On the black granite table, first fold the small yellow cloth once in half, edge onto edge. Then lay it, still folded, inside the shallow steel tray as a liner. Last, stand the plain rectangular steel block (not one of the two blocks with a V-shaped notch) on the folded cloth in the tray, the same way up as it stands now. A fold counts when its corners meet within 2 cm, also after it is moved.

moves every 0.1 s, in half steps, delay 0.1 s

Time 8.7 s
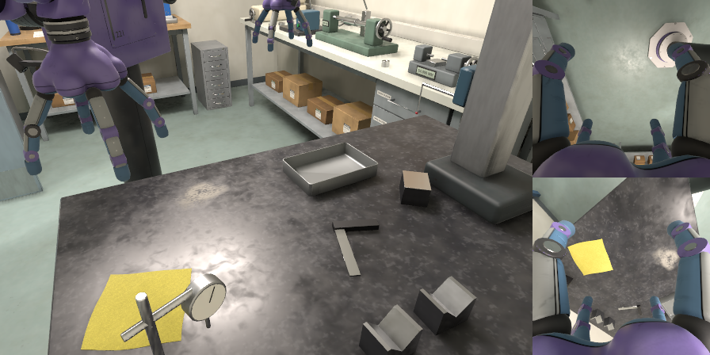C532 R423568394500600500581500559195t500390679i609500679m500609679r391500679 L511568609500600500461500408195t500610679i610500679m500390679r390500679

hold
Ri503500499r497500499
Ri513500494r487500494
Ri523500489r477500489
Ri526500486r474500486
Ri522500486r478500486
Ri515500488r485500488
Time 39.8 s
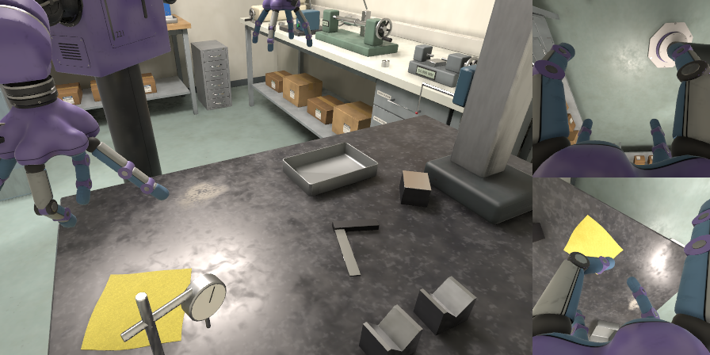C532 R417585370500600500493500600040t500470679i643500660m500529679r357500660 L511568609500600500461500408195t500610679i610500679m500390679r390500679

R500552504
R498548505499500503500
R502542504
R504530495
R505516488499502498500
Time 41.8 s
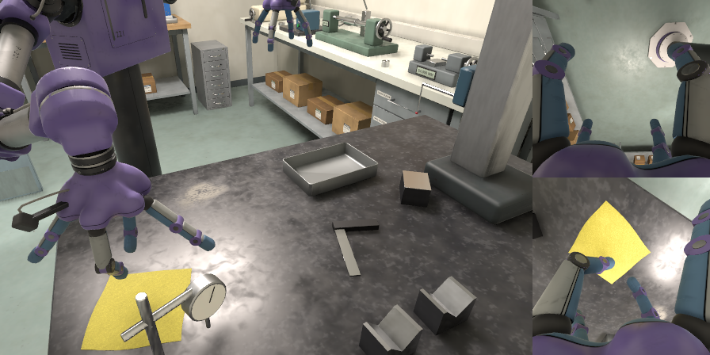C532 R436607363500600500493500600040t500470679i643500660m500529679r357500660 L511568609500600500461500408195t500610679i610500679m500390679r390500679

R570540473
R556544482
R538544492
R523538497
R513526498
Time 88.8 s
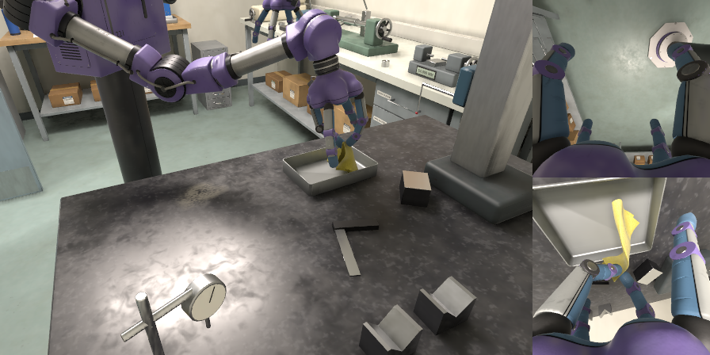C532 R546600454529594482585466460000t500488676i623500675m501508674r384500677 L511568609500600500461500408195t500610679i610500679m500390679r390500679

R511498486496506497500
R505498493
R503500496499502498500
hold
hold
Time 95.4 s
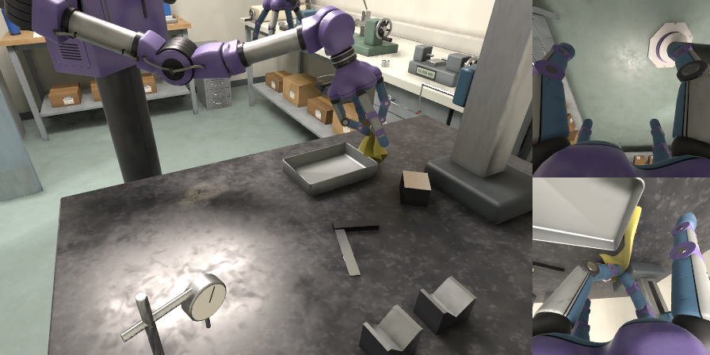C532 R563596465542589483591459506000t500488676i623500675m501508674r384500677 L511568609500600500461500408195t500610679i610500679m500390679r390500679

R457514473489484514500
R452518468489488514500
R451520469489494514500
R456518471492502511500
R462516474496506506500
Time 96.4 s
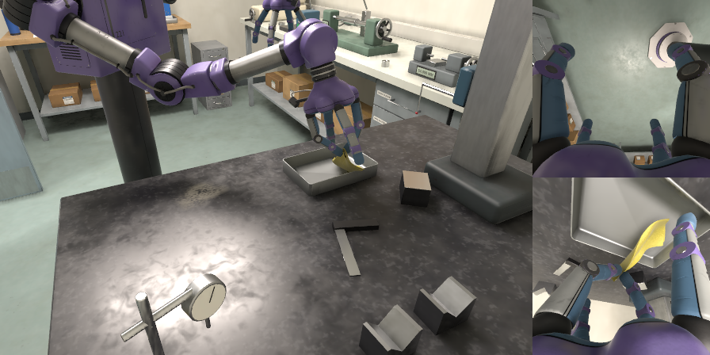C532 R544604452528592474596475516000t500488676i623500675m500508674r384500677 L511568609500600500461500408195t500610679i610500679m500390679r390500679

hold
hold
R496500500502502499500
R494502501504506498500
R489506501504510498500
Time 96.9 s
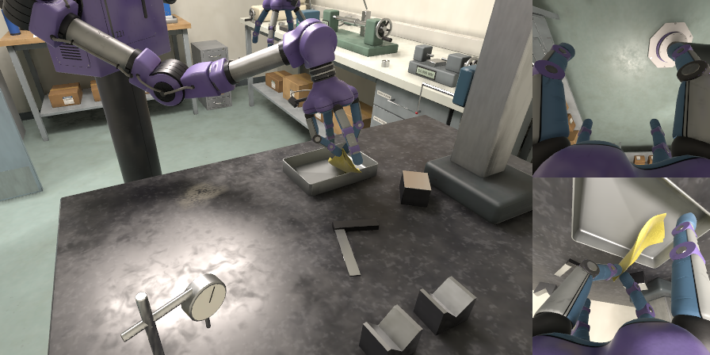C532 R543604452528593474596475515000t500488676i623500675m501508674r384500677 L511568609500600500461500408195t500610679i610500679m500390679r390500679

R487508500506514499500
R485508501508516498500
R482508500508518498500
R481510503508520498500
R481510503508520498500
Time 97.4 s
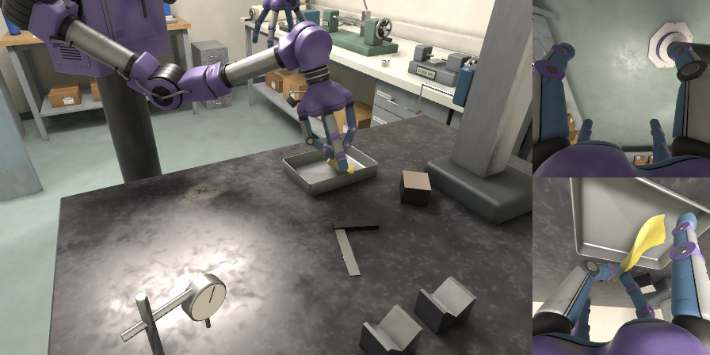C532 R539606453526594476596473499000t500488676i623500675m501508674r384500677 L511568609500600500461500408195t500610679i610500679m500390679r390500679

R484510504511518499500
R484512504511518499500
R486512503511520499500
R486512503511520499500
R486510503509518500500
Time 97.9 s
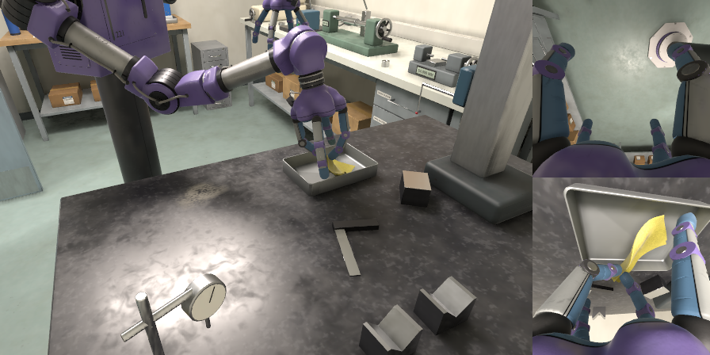C532 R534609454524595481594472479000t500488676i623500675m501508674r384500677 L511568609500600500461500408195t500610679i610500679m500390679r390500679

R484512504509518500500
R485512506509518500500
R487512505510518502500
R488510504508520503500
R489510505508520503500
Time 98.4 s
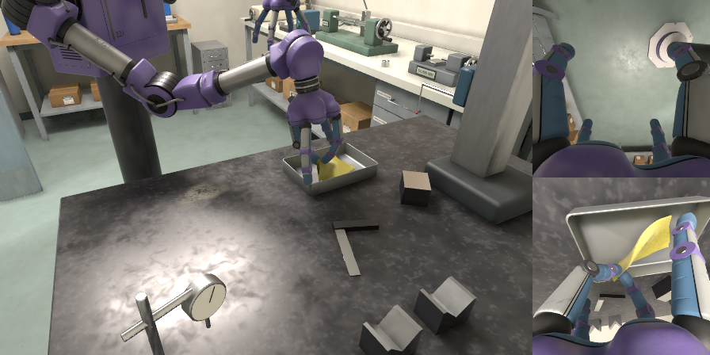C532 R530612455520597485589475461000t500488676i623500675m501508674r384500677 L511568609500600500461500408195t500610679i610500679m500390679r390500679

R488512508509520504500
R488512508509520504500
R490510507508518503500
R489510505506518504500
R489510505507520505500
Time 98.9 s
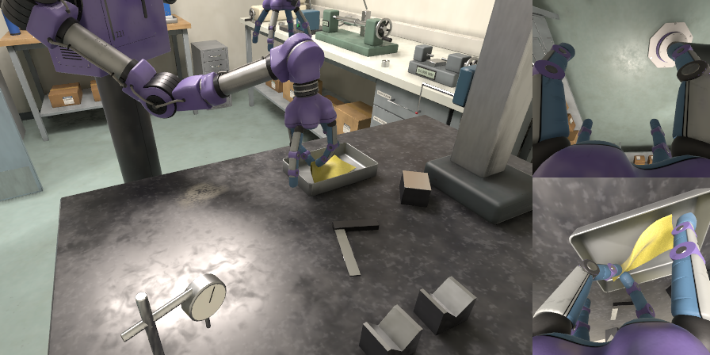C532 R527615457515598489580481443000t500488676i623500675m501508674r384500677 L511568609500600500461500408195t500610679i610500679m500390679r390500679

R488510508509520504500
R488510508509518504500
R488512508507518505500
R488514508507520505500
R488514511506518508500
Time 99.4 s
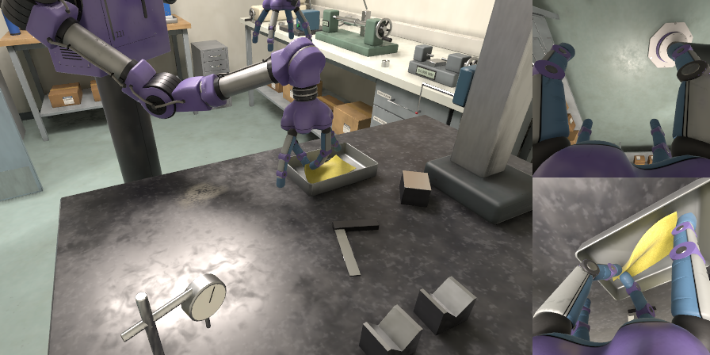C532 R524618459509599493569489428000t500488676i623500675m501508674r384500677 L511568609500600500461500408195t500610679i610500679m500390679r390500679

R488512508507516510500
R490510507506516508500
R492510506505514506500
R492510506505510504500
R494506505505508504500
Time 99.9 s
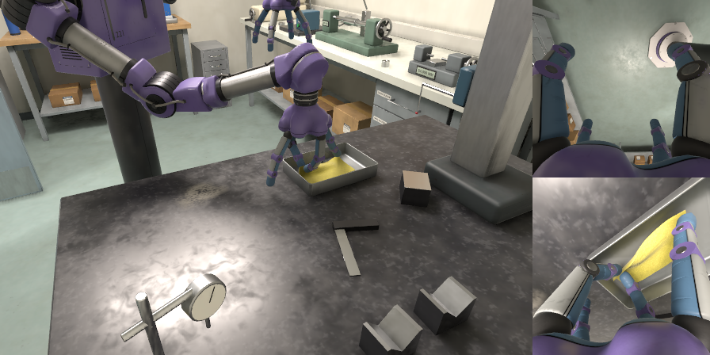C532 R521621461502600498558497419000t500488676i623500675m501508674r384500677 L511568609500600500461500408195t500610679i610500679m500390679r390500679

R495506503502506504500
hold
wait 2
R502500499t500506497i508500495m499494496r498500499
R503500496t500498499i509500494m499503500r486500493
R502500495t500490502i516500489m499513504r478500487
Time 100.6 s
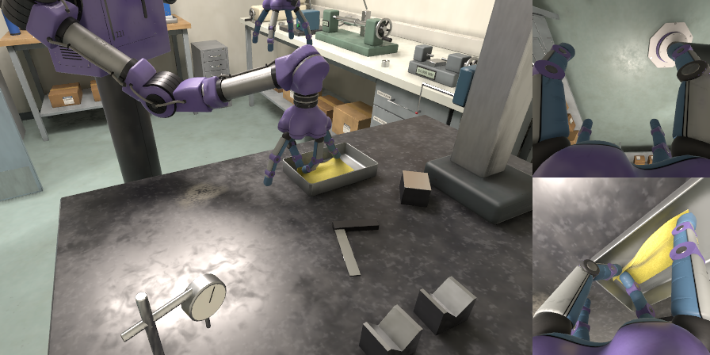C532 R520622462500600499555499417000t500488676i623500675m501508674r384500677 L511568609500600500461500408195t500610679i610500679m500390679r390500679

R502500495t500487503i521500484m499516505r480500487
Ri518500486r484500489
R503498496i509500492r489500492
Ri504500496r493500494
R501500497
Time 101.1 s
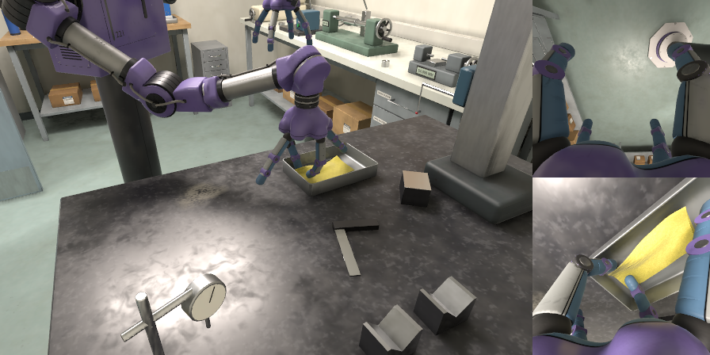C532 R520622461500600499555499417028t500476679i644500659m500524679r357500660 L511568609500600500461500408195t500610679i610500679m500390679r390500679

R499496498
R499488498r499500499
R502478499
R500470500
R500456500
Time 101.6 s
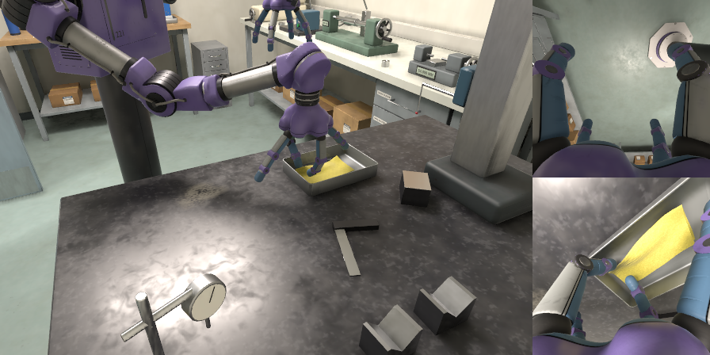C532 R521619460500600499555499417030t500475679i646500657m500524679r354500657 L511568609500600500461500408195t500610679i610500679m500390679r390500679

R500446500
R500438500
R500438500
R502460499
hold
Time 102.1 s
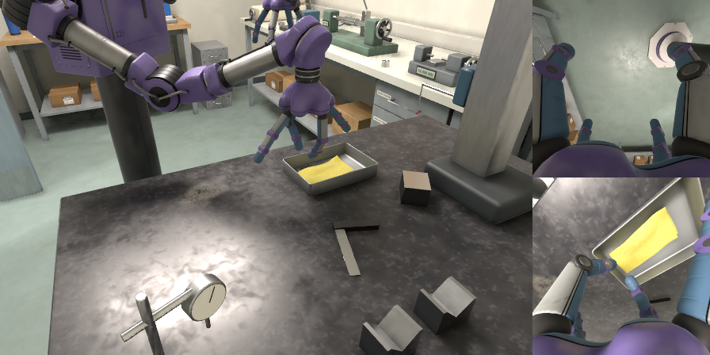C532 R521605460501600499556499417030t500475679i646500657m500525679r354500657 L511568609500600500461500408195t500610679i610500679m500390679r390500679

hold
hold
Rt500499500m500501500
Rt500488504i495500504m500513504r505500504
Rt500461508i484500512m500540508r516500512
Rt500442506i472500518m500567504r528500518
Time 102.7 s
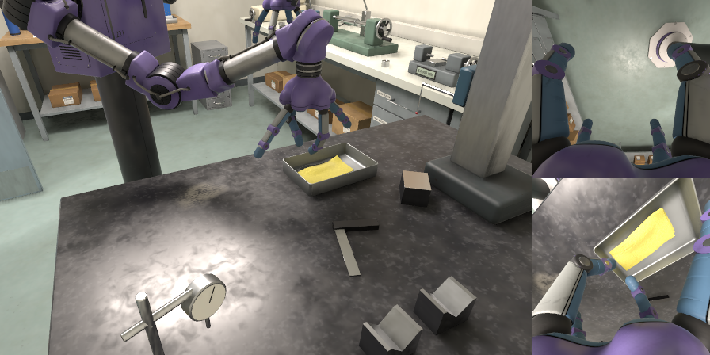C532 R521603460500600499555499417035t500472680i645500658m500527680r355500658 L511568609500600500461500408195t500610679i610500679m500390679r390500679

Rt500439498i469500517m500570496r530500517
Rt500452492i478500511m500550492r522500511
Rt500471493
hold
hold
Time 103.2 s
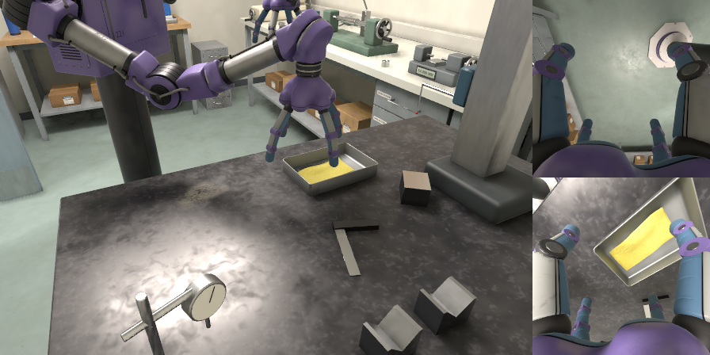C532 R521603460500600499555499417193t500394680i611500678m500607680r389500678 L511568609500600500461500408195t500610679i610500679m500390679r390500679

R503500501502500499500t500500499i498500500m500500499r502500500
R513502504504504495500t500514499i487500500m500489499r513500500
R528502506506506490500t500513500m500489500
R543502509507508483500t500511500i488500500m500489500r511500500
R556500509509508478500t500506500i489500500m500489500r511500500
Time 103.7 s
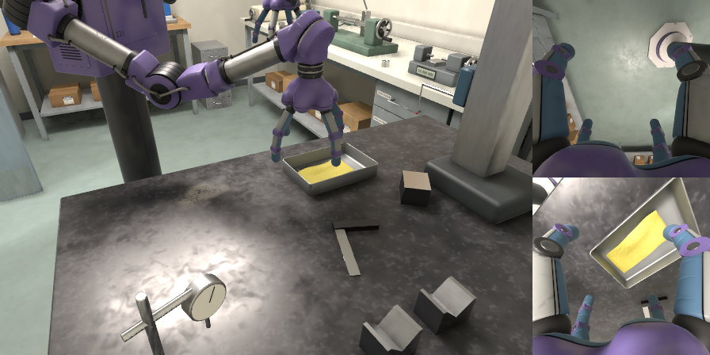C532 R524604461503600502553500415180t500401679i600500679m500600679r400500679 L511568609500600500461500408195t500610679i610500679m500390679r390500679

R567492504508510471500t500505500i488500500m500489500r512500500
R574484496506510468500t500505500i488500500m500489500r512500500
R578480489502508465500t500506500i495500500m500496500r504500500
R579478482498508465500t500507500i496500500m500496500r504500500
R575480475495506464500t500508500m500496500
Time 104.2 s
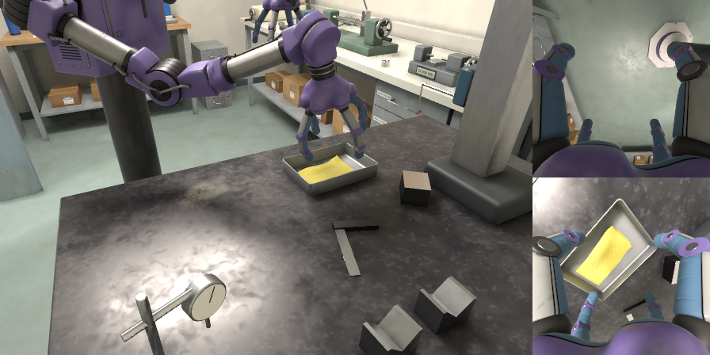C532 R543601462528596507545493411156t500410679i584500679m500586679r415500679 L511568609500600500461500408195t500610679i610500679m500390679r390500679

R572484470492506463500t500499500i494500500m500494500r506500500
R568490465489504465500t500501500i499500500m500498500r501500500
R562494464487504466500i497500500m500498500r503500500
R560494463484504465500t500508500i491500500m500490500r510500500
R554494461483502466500t500503500i498500500m500497500r503500500
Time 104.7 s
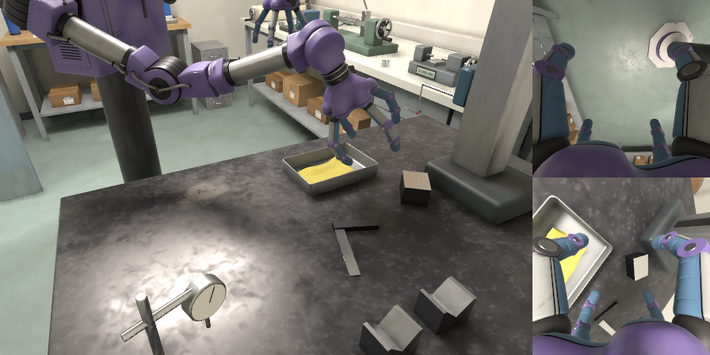C532 R563597453555583499536475410147t500415679i581500679m500582679r419500679 L511568609500600500461500408195t500610679i610500679m500390679r390500679

R551496463482502469500i504500500m500503500r497500500
R545498461482502469500m500506500
R540500464480502470500
R535500467479500472500
R528500472482500478500
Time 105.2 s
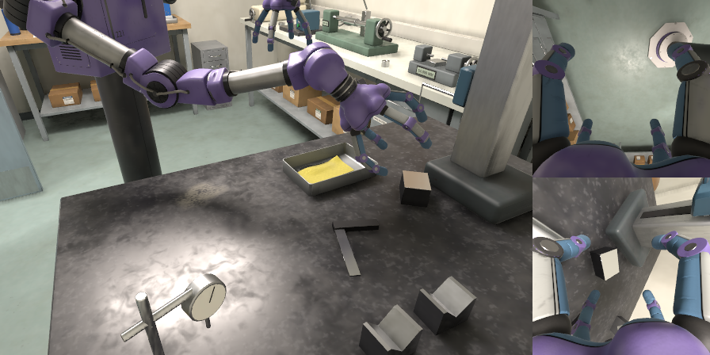C532 R577596443576564486524452416144t500418679i582500679m500581679r419500679 L511568609500600500461500408195t500610679i610500679m500390679r390500679

R523498475486500480500
R516500483490500485500
R511500490492500488500
R506500495
hold
